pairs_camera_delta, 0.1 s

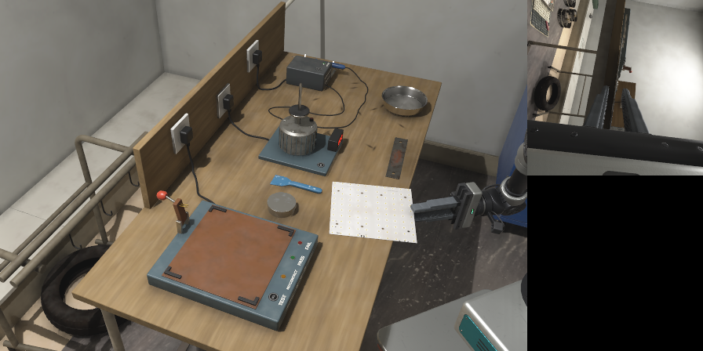R 401 100 1378, -98 13 -16, 1 -76 -64, 25. Camera 966, 1 -76 -65

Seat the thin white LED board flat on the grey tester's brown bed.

position x=-7 y=+1 z=-1 rotation rx=+0.0 ry=-0.4 rz=-0.3
